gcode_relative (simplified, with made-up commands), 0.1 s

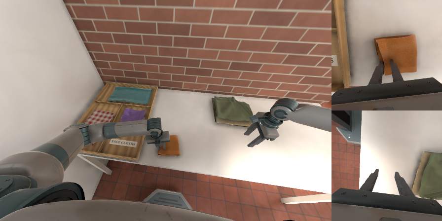R 497 -409 961, 0 0 -100, 100 0 0, 60. L 439 81 824, 2 -11 -99, 20 -97 11, 25. Base. Head 8 50. Camera 131 9 1578, 63 9 -77, 14 -99 0

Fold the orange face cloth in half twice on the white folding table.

T2 G91 G1 X0.4 Y-0.9 Z-0.2 A-0.4 B0.0 C0.0 S22.3
